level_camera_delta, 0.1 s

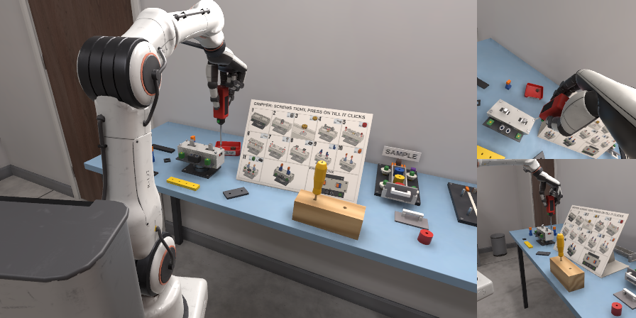R -53 293 996, -1 100 0, 43 0 90, 36, tips 22 36 176, 33 93 178, 9 93 177, -15 61 79, -31 59 72. Base. Camera 1391, 1 46 89, 100 -2 0

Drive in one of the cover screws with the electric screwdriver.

R501503502501500500485t504537488i497479493m498484494r500500500l501500500 B500500500
